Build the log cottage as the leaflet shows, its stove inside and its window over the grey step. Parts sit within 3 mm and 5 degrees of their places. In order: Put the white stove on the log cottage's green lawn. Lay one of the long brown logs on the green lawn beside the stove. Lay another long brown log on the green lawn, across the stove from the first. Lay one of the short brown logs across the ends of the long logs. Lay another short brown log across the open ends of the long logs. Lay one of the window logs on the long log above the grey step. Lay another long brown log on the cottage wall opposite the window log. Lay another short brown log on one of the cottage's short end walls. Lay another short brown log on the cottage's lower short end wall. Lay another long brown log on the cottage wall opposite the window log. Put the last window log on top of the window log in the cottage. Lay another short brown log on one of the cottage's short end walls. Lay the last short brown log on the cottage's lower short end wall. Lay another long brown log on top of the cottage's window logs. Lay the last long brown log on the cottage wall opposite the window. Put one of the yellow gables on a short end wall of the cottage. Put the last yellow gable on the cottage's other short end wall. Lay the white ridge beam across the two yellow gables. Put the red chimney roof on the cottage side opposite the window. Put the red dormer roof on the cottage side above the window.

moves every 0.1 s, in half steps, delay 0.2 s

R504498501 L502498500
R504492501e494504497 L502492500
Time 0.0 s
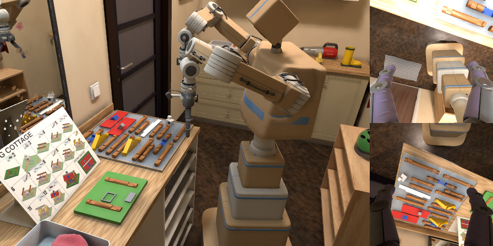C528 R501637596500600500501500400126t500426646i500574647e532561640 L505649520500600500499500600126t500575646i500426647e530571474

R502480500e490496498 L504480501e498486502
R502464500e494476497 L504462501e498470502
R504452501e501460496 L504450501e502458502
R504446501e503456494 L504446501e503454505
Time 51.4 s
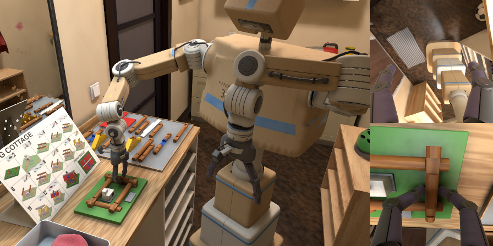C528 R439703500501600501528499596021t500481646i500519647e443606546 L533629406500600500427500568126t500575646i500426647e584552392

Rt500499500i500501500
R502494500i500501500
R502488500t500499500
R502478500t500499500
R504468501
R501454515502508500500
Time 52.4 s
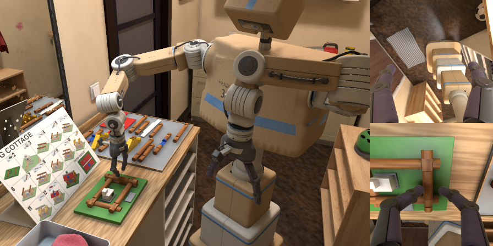C528 R438693504500600502535498594026t500479646i500521647e441600550 L533629405500600500427500568126t500575646i500426647e584552392

R477492620510548500500
R483498623512550500500
R493500621514548501500
R506502619514548503500
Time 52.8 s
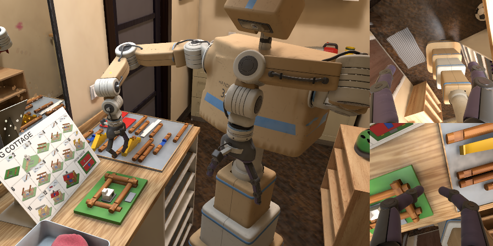C528 R432687528503600508564492576026t500479646i500521647e443593567 L533629406500600500427500568126t500575646i500426647e584552392

R519502622513548505500
R533502616513546507500
R547502617513548507500
R557502609513548507500
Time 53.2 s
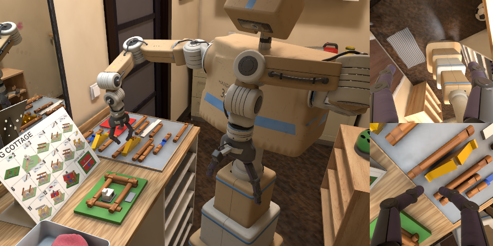C528 R433688554506599516587487547026t500479646i500521647e449590582 L533629406500600500427500568126t500575646i500426647e584552392

R566502604515548507500
R572504601515546507500
R573508595513546509500
R574520594513544509500e534486533
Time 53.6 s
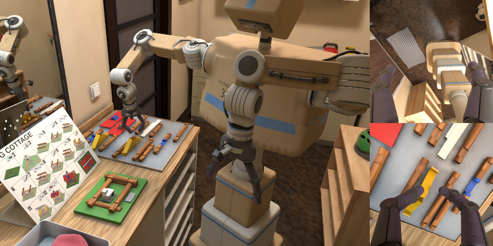C528 R444689579508597524599489511026t500479646i500521647e459585596 L533629406500600500427500568126t500575646i500426647e584552392

R571536589512542510500
R552544567511534508500
R531542539507520505500
R513528515504510503500
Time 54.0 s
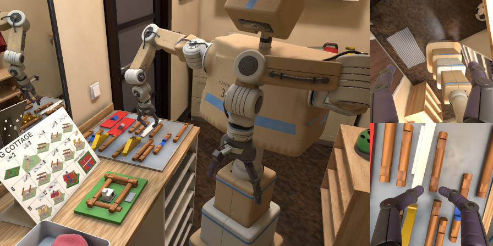C528 R459694599510595530597497477026t500479646i500521647e467581603 L533629406500600500427500568126t500575646i500426647e584552392

R506510503
R504500501
hold
hold
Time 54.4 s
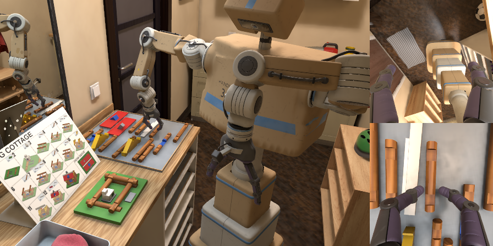C528 R463701605511594533595500467026t500479646i500521647e464584600 L533629406500600500427500568126t500575646i500426647e584552392

R500508500
R498518502500498500500
R498520502
R500518498
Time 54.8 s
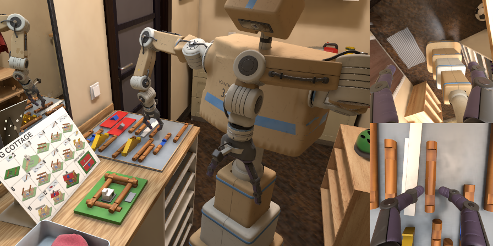C528 R463702605511594532595500468026t500479646i500521647e463584600 L533629406500600500427500568126t500575646i500426647e584552392

R504512499
R504508501
hold
hold
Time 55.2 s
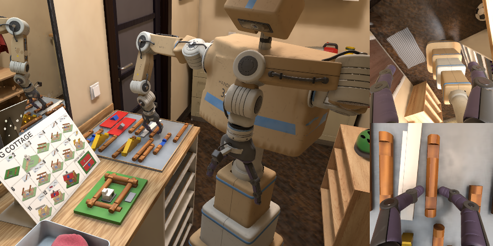C528 R463707605511594533595500468025t500479646i500521647e461587597 L533629406500600500427500568126t500575646i500426647e584552392

hold
Rt500505500i500495500
hold
hold
Rt500501500i500499500
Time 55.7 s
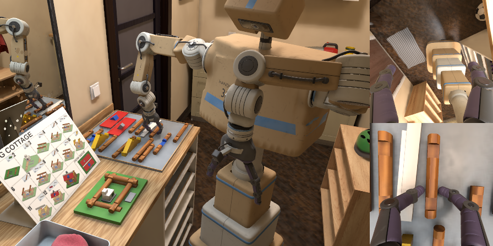C528 R462707605511594533595500468022t500480646i500519647e460588597 L533629406500600500427500568126t500575646i500426647e584552392

Rt500505498i500492497
Rt500511496i500484494
Rt500514494i500479491
R504494499i500481492
R504486499t500514495i500481492
R502476500t500510497i500487495
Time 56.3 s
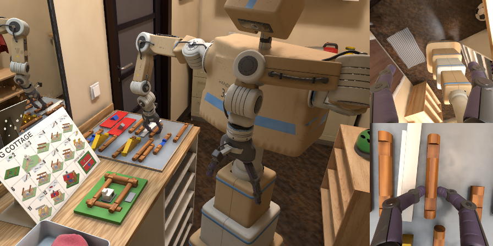C528 R462707605511594533595500468016t500483645i500516646e460588597 L533629406500600500427500568126t500575646i500426647e584552392

R502464500t500506498i500492497
R504466501
R502482500i500490497
Ri500491497
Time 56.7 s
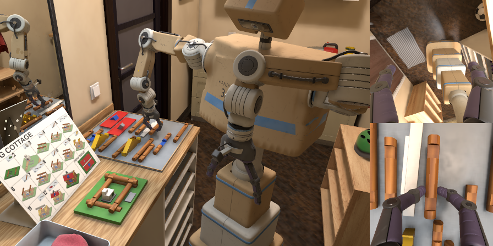C528 R463702605511594532595500468017t500483646i500516646e463585600 L533629406500600500427500568126t500575646i500426647e584552392

hold
hold
R501476496498496500500
R497454485498492500500
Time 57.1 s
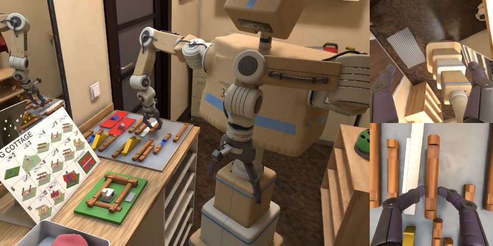C528 R462701605511594532595500468017t500483646i500517646e464584601 L533629406500600500427500568126t500575646i500426647e584552392

R484442456496482501500i500490497
R469438427494470501500t500508497i500488495
R457448406494464499500t500510497i500485495
R451466395494462499500t500511496i500483494
